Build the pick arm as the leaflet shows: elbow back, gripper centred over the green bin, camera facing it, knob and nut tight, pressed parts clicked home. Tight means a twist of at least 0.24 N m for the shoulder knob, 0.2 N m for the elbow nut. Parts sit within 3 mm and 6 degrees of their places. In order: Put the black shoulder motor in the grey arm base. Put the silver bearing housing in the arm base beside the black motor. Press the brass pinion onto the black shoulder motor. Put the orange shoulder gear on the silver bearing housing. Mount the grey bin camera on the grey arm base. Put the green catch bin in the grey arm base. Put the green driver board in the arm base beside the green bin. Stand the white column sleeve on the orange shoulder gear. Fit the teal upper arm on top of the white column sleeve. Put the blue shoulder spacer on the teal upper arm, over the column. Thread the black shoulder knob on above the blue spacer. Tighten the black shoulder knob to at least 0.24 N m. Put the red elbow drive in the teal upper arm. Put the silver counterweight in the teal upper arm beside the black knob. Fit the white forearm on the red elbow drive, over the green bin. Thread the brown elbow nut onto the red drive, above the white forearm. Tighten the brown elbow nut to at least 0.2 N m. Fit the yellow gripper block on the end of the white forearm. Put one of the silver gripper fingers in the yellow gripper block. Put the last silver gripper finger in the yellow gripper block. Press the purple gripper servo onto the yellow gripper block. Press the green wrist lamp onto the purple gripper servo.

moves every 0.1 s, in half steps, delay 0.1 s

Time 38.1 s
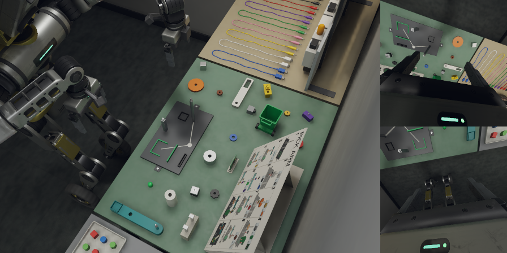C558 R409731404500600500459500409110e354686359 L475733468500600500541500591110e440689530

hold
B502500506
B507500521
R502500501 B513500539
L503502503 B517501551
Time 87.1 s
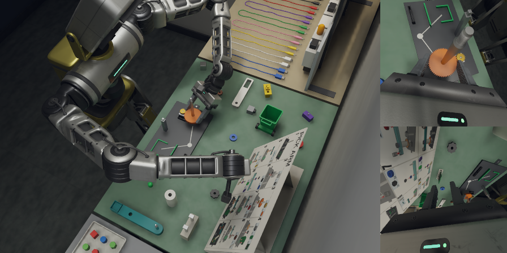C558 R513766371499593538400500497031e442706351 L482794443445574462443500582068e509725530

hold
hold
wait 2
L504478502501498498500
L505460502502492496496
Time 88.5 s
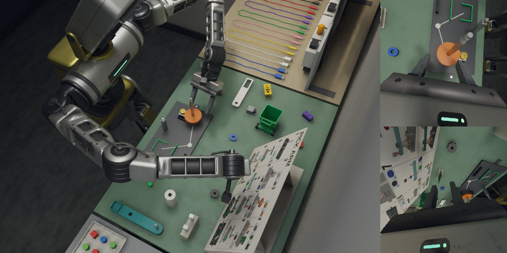C558 R513766371499592538400500497031e442706351 L489788447470583453416500554063e503719541

L524504515511464494500e492488508
L526502516513464495496
L527502514512462497500
L527504514512462497500
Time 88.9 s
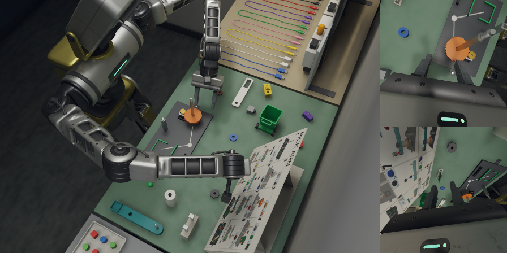C558 R513766371499592538400500497031e442705351 L495788450486588454405500530056e501717544

L529504513513464499500
L532504512513464499496
L535502509513464499500
L535502509513464501500
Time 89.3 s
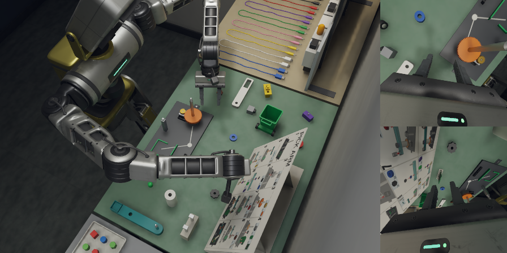C558 R513766371499593538400500497031e442705351 L500789453497591460400500507052e502717543

L536504507513464501500
L539504506514464502500
L542502503514464504500e517490470
L545502502512464503497e517488472
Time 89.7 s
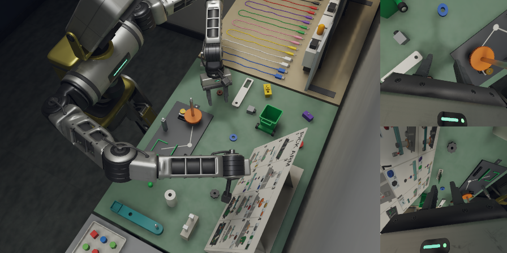C558 R513766371499593538400500497031e442705351 L508790454506595469402500480052e504716539

L546502500512464503500e517492472
L546502499513464506500e518492469
L547504497512464507500e518496464
L549502498510464507500e516494463
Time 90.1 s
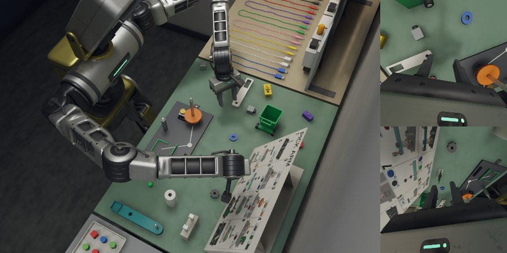C558 R513766371499593538400500497031e442705351 L518790455510598482413500451049e508714533

L546502499510464507500
L546500499509464508500
L546502499509464508500
L547504497509464508500
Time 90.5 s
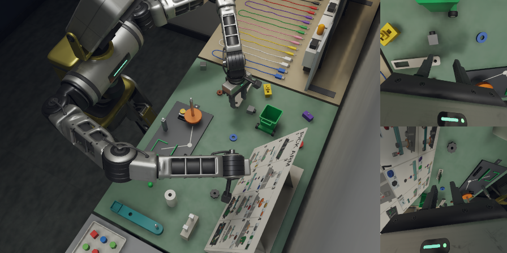C558 R513766371499593538400500497031e442706351 L529791454508599492429500430049e511713526

L544506495507466510500
L539508495505468509500
L529518499504478506500
L517524501503486503500
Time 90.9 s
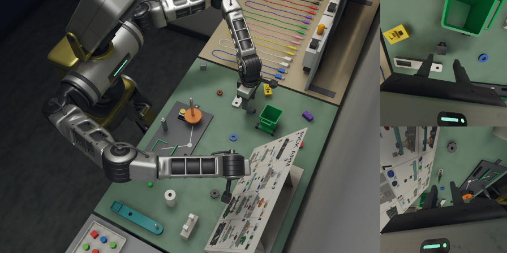C558 R513766371499593538400500497031e442706351 L538792453502600498449499414049e513714519

L507518499
hold
L500500500
hold
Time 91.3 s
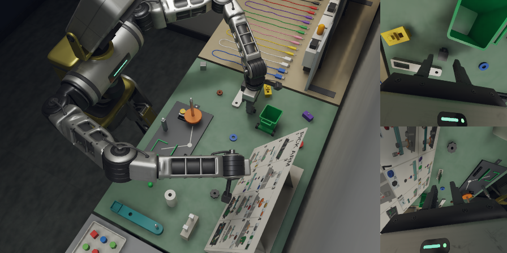C558 R513766371499593538400500497031e442706351 L540795453500600500454500411049e514716516

hold
L499516502
L499532502
L499540502
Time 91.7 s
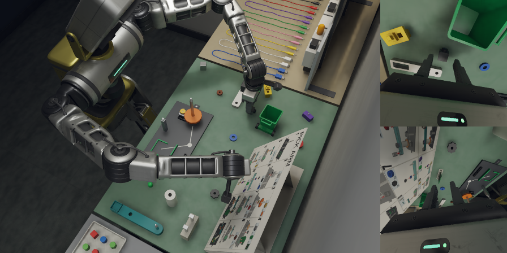C558 R513766371499592538400500497031e442706351 L540796453500600500454500411049e514716516

L501538503500502500500
L500530500
L500520500
L500510500
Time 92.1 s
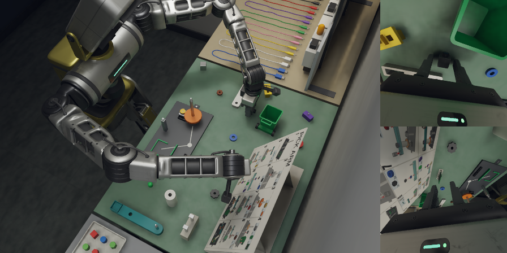C558 R513766371499593538400500497031e442706351 L540804454500600500453500412049e514720515

hold
hold
L500500500500500500460
L500500500500500500460
